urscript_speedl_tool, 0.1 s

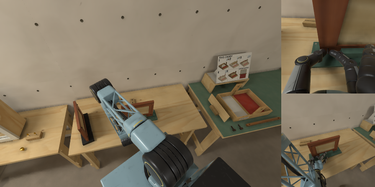R -138 1120 654, -13 46 88, 99 0 14, 7, tips 0 -17 176, 30 116 164, 0 14 178, -30 117 163. Camera 1179, 0 74 67, 100 0 0

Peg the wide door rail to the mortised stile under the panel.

speedl(in_tool([0.000, 0.000, 0.000, 0.00, 0.00, 0.00]), a=5)
rq_move(233)
set_thumb([0.000, 0.000, 0.000])
set_index([0.000, 0.015, -0.011])
set_middle([0.000, 0.000, 0.000])
set_ring([0.000, 0.000, 0.000])
